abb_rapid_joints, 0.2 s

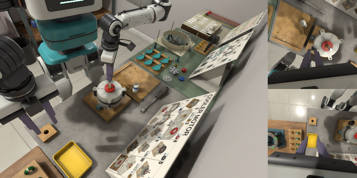R joints 102 47 -96 84 98 -94 30, 521 -287 200, 0 0 -100, -13 99 0, 39. L joints 86 20 -87 106 87 -93 -49, 388 32 122, -1 0 -100, 71 -70 -1, 16. Torso joints 371. Base. Camera 815 -254 654, -43 48 -76, 62 77 13
T_ROB_R: MoveAbsJ [102.3,46.9,-95.5,84.5,98.0,-94.1,30.0], vmax, fine, tool0;
T_ROB_R: g_MoveTo 39.5;
T_ROB_L: MoveAbsJ [86.0,19.9,-87.0,105.9,87.3,-92.8,-48.9], vmax, fine, tool0;
T_ROB_L: g_MoveTo 16.2;
Set_torso [371.1];
Set_base [0.0,0.0,0.0];

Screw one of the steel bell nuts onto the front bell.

T_ROB_L: MoveAbsJ [86.1,20.2,-87.0,106.0,87.4,-92.6,-20.6], vmax, fine, tool0;
Set_base [-0.1,0.1,0.0];
